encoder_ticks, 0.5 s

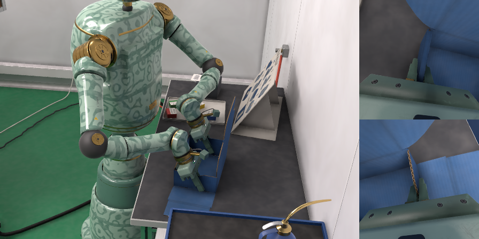R joints 37 47 -65 108 47 -75 74, 456 -214 868, 48 7 -87, 17 -99 1, 2. L joints 56 13 -95 101 58 -111 140, 404 13 879, 50 8 -86, 20 -98 2, 10. Torso joints 414. Base. Camera 919 -1425 1912, -36 78 -51, 90 43 3
2467,2580,1305,3280,2584,1192,2891,2,2682,2191,969,3194,2702,780,3644,10,414,0,0,2048

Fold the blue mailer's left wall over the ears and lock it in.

2464,2572,1301,3269,2570,1190,2895,0,2668,2185,960,3159,2674,820,3629,10,413,0,0,2048
